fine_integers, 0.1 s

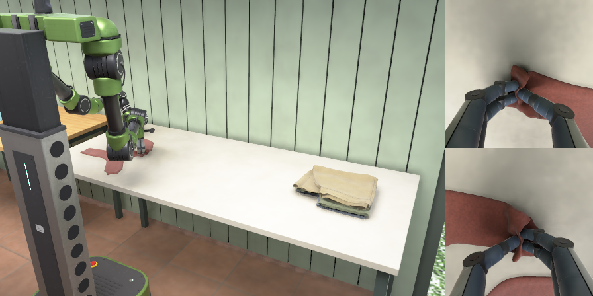R 486 12 15, 0 0 -100, -67 -74 0, 1, tips 0 -7 140, 12 11 143, -12 10 143. L 658 224 14, 0 0 -100, -8 -100 0, 0, tips 0 7 140, 12 -9 143, -12 -9 143. Base. Camera -1003 -1319 856, 80 45 -39, 48 -88 -2
48605,1235,1455,-29313,11287,48,84,0,-748,14024,1152,1053,14324,-1151,1038,14342,65841,22419,1429,31359,-1183,-41,0,0,713,14018,1152,-915,14293,-1151,-893,14287,0,0,0

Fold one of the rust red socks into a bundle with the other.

48808,1446,1207,-29308,11284,49,721,0,-1248,14324,1151,1353,14524,-1152,1338,14542,65768,22060,1052,31353,-1181,-53,733,0,1313,14318,1151,-1315,14493,-1152,-1293,14487,1,-10,0
